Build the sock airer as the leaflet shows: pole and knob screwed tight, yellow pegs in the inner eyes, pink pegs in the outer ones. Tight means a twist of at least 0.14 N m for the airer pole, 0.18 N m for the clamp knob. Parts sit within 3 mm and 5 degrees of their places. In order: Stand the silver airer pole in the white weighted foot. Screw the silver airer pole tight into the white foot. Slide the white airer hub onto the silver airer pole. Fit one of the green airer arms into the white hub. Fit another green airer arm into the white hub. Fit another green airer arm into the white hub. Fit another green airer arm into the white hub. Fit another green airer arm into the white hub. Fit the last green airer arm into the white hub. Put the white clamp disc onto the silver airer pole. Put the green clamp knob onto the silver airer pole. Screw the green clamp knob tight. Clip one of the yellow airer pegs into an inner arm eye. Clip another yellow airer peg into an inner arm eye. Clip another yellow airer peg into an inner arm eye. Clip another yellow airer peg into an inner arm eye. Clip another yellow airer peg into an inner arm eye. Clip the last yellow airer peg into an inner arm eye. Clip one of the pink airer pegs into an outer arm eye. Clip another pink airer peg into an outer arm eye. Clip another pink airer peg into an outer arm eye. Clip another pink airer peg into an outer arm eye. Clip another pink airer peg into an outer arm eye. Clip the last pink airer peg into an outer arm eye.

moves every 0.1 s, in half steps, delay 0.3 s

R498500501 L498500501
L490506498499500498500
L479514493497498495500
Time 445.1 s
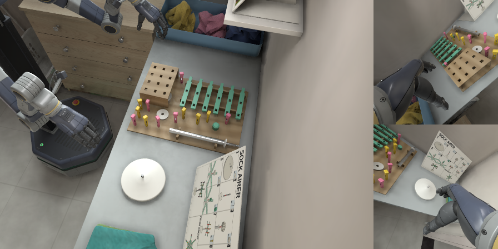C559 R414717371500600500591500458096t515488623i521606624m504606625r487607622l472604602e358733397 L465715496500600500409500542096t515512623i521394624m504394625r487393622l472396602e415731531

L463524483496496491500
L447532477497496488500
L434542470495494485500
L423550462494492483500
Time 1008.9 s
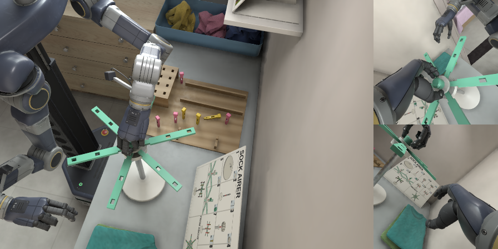C559 R414711298556581483582443500070t515504625i524589626m506589625r490540566l479539560e378734357 L462690350499600500534500594043t515482624i524425625m506425625r490460566l479461559e476683436

L499500502500466500500
L499500502500466500500
L499504502500464500500
L499504502500464500500
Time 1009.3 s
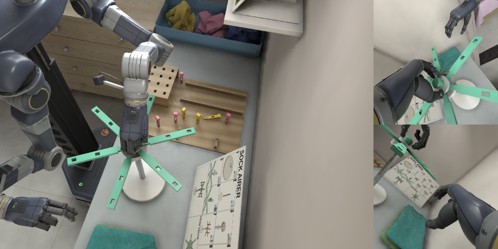C559 R414710298556581483582443500070t515504625i524589626m506589625r490540566l479539560e378734357 L462690350499600500507500600043t515482624i524425625m506425625r490460566l479461559e477684438

L498502501499466498500
L496502501499466498500
L497502503500464500500
L499502502500464500500
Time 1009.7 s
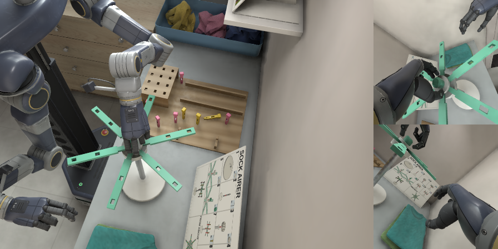C559 R414711298556581483582443500070t515504625i524589626m506589625r490540566l479539560e378734357 L462691350499600499480500598043t515482624i524425625m506425625r490460566l479461559e477684437

L499502502500466500500
L499502502500466500500e494486485
L499502502502464499500
L499502502502472499500
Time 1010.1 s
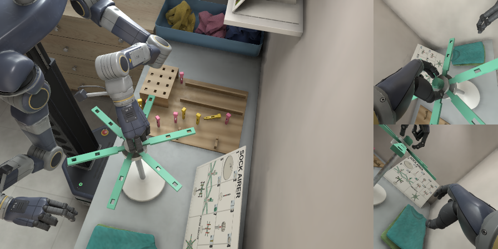C559 R414711298556581483582443500070t515504625i524589626m506589625r490540566l479539560e378734357 L462691350500600499455501589043t515482624i524425625m506425625r490460566l479461559e475683435

L499502502500488500500
hold
hold
Lt500496500i500504500m501504500
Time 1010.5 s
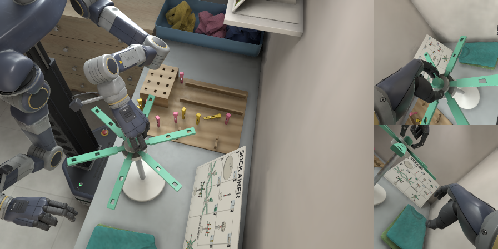C559 R414711298556581483582443500070t515504625i524589626m506589625r490540566l479539560e378734357 L462690350500600500436500577043t515482624i524425625m506425625r490460566l479461559e474681431

Lt500495500i500505500m501505500
Li500505500m500505500
Lt499496500i500505500m500505500
Lt499496500i500505500m500505500
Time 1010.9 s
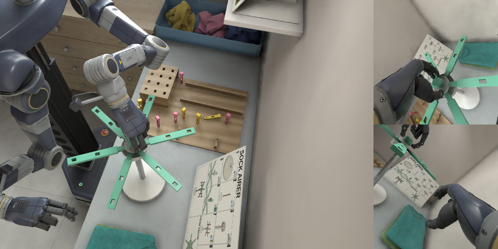C559 R414711298556581483582443500070t515504625i524589626m506589625r490540566l479539560e378734357 L462690350500600499436500577039t516481624i524427625m506427625r490460566l479461559e473681431

Lt500496500i500505500m500505500
Lt500499500i500505500m500505500
Lt500498500i499501500m500501500
Lt501486496i499506498m500506497r500500499l500500499
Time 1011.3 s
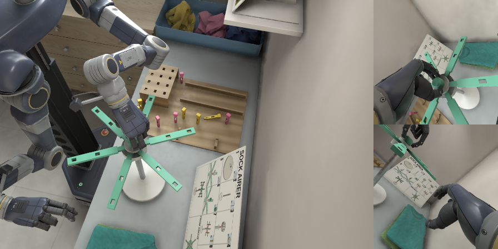C559 R414711298556581483582443500070t515504625i524589626m506589625r490540566l479539560e378734357 L462690350500600499436500577028t515476624i524433625m506433626r490460566l479461559e473681431

Lt502473491i498511496m499512494r500500497l501500497
Lt503466487i498516495m499516493
Lr500500497l501499497
Li497516494m499516493r500500497l501500498
Ll500500498
Lm500516493r500500497l500500498
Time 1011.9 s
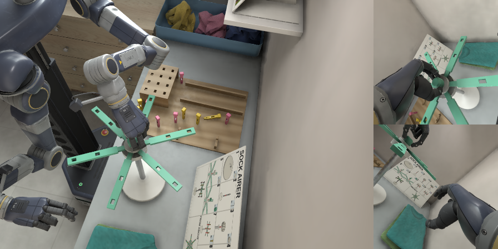C559 R414711298556581483582443500070t515504625i524589626m506589625r490540566l479539560e378734357 L462691350500600499436500577024t515473624i524435625m506434625r490460563l479461557e473681431

hold
Lr500499497l500499498
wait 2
Lr500499498l500499499
hold
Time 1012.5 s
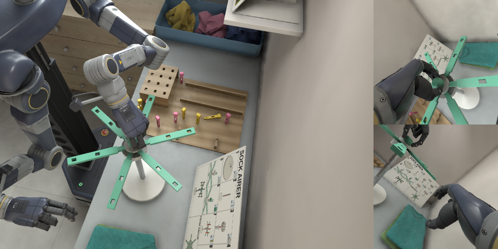C559 R414711298556581483582443500070t515504625i524589626m506589625r490540566l479539560e378734357 L462691350500600499436500577023t515473624i523435625m506435625r490459558l479460553e473681431

hold
Lr500498499l500499499
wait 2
L499502502500506500500
L499500502500512500500
L501500502500514500500
L498500501500514500500
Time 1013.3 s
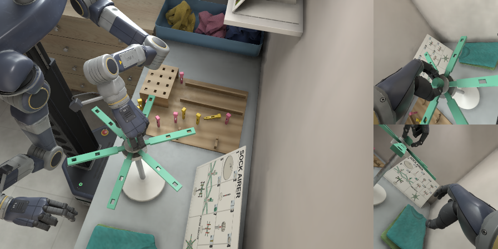C559 R414711298556581483582443500070t515504625i524589626m506589625r490540566l479539560e378734357 L462691350500600500436500577023t515473624i523435625m506435625r490457556l478458551e473681431

L499500502500514500500
L499500502498514499500t501467487
L499502502498514499500
L499502502500514500500
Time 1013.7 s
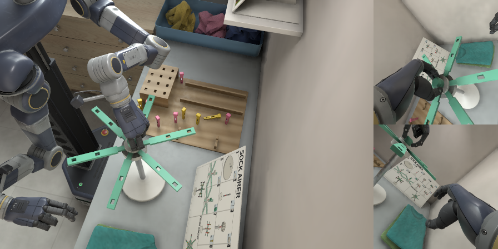C559 R414711298556581483582443500070t515504625i524589626m506589625r490540566l479539560e378734357 L462691350500600500445500583024t516474624i523435625m506435625r490457556l478458551e474681432

L499502502500514500500
L499502502500512500500
L499502502500514500500
L501502502500514500500
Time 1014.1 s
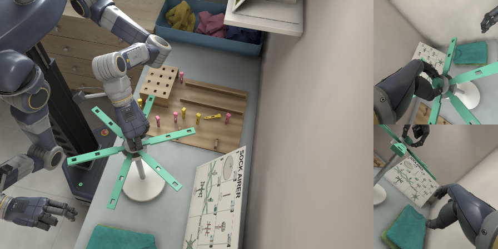C559 R414710298556581483582443500070t515504625i524589626m506589625r490540566l479539560e378734357 L462691350500600500454500589024t515473624i523435625m506435625r490457556l478458551e475682434

L501500502500514500500
L499500502500514500500
L499502502500514500500
L499502502498514501500
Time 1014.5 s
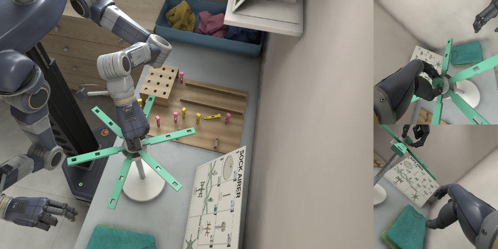C559 R414710298556581483582443500070t515504625i524589626m506589625r490540566l479539560e378734357 L462691350500600500463500593024t515474624i523435625m506435625r490457556l478458551e476683435

L499502502498514501500
L498502501500514500500
L498502501500514500500
L499502502500514500500
